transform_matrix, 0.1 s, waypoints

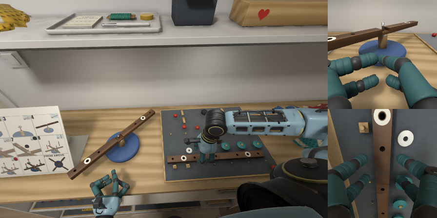R 307 -297 58, 0 1 -100, 94 -35 0, 42, tips 19 -29 131, 19 29 131, -19 29 131, -19 -29 131. L 375 70 72, 94 -34 -5, -34 -94 0, 0, tips 1 0 132, 19 -13 106, -19 -13 105, -19 13 105. Base. Head -24 46. Camera 125 -34 624, 64 -28 -72, -41 -91 0
right matrix: 0.347 0.938 0.004 0.307 0.938 -0.347 0.007 -0.297 0.008 0.001 -1.000 0.058; gripper: 0.042; thumb: 0.019 -0.029 0.131; index: 0.019 0.029 0.131; middle: -0.019 0.029 0.131; ring: -0.019 -0.029 0.131
left matrix: 0.044 -0.342 0.939 0.375 -0.012 -0.940 -0.342 0.070 0.999 0.004 -0.046 0.072; gripper: 0.000; thumb: 0.001 0.000 0.132; index: 0.019 -0.013 0.106; middle: -0.019 -0.013 0.105; ring: -0.019 0.013 0.105
base: 0.000 0.000 0.000
head: -0.420 0.799

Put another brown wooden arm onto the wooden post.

right matrix: 0.347 0.938 0.004 0.307 0.938 -0.347 0.007 -0.296 0.008 0.001 -1.000 0.058; gripper: 0.043; thumb: 0.019 -0.030 0.131
left thumb: 0.002 0.000 0.133; middle: -0.019 -0.013 0.106; ring: -0.019 0.013 0.106
base: 0.001 0.000 0.000
